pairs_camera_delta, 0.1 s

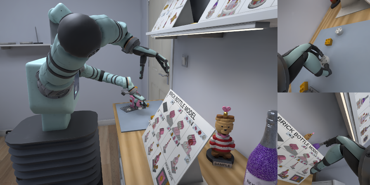R 57 -71 649, 23 97 5, 97 -22 -14, 81, tips 13 -10 103, 18 89 104, 3 89 105. L 12 111 1180, 2 96 29, -97 -5 25, 16, tips 14 -19 90, 15 -58 91, 5 -37 56. Base. Camera 504, -2 -96 -29

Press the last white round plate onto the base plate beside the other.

R: position x=+0 y=+0 z=+0 rotation rx=+0.0 ry=+0.0 rz=-0.1 thumb thumb_x=+0 thumb_y=+0 thumb_z=+0 | L: position x=-27 y=-1 z=+6 rotation rx=+0.2 ry=+7.6 rz=+2.6 grip=-2 thumb thumb_x=+0 thumb_y=-1 thumb_z=-1 index index_x=+0 index_y=+2 index_z=-1 middle middle_x=+0 middle_y=+0 middle_z=+0 | base forward=+0 left=+0 turn_left=+0.0
